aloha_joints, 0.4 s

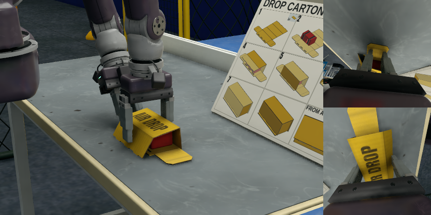R joints -27 43 30 94 4 14 -66, 380 -21 25, -2 1 -100, -100 1 2, 80. L joints 1 27 70 68 65 34 -151, 392 83 19, 1 -50 -86, 100 1 0, 27. Torso joints 773. Base. Camera -74 -965 416, 44 84 -31, 88 -47 -3
[0.018, 0.467, 1.225, 1.178, 1.135, 0.588, -2.643, 0.28, -0.473, 0.750, 0.529, 1.639, 0.068, 0.239, -1.153, 0.85, 0.773, 0.000, 0.000, 0.000]

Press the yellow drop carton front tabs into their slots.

[0.016, 0.477, 1.228, 1.168, 1.142, 0.584, -2.647, 0.28, -0.459, 0.779, 0.504, 1.598, 0.101, 0.315, -1.203, 0.75, 0.772, 0.000, 0.000, 0.000]
